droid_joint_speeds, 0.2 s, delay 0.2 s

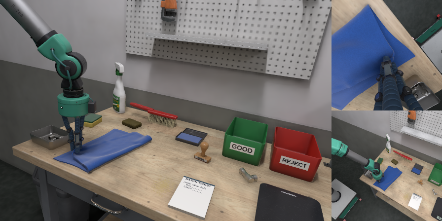R joints -33 34 32 73 0 41 34, 693 430 34, 0 0 -100, -2 -100 0, 12. Torso joints 239. Camera 1276 -103 468, -39 86 -34, 90 44 8

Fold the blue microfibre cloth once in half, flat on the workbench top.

[0.00, -0.04, -0.02, 0.01, 0.00, 0.05, 0.00, 0.73, 0.000]
